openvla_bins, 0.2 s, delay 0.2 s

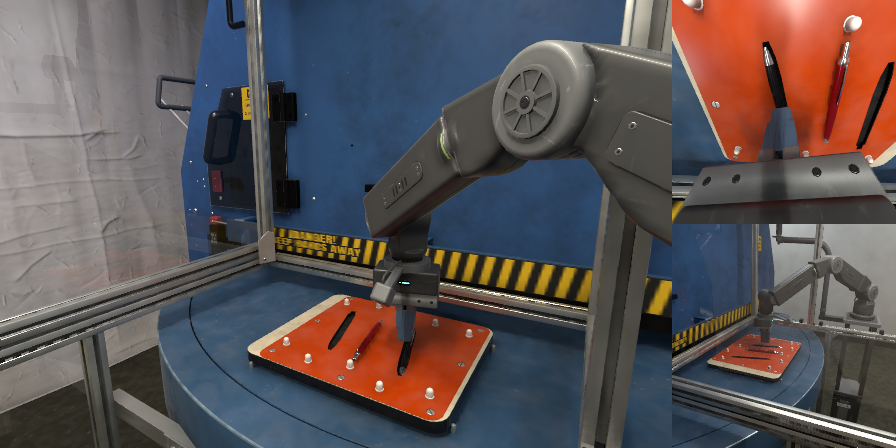R 111 166 617, 2 98 20, -95 -4 30, 0. Camera 345, -2 -98 -20

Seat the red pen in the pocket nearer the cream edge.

115 124 138 128 134 129 65
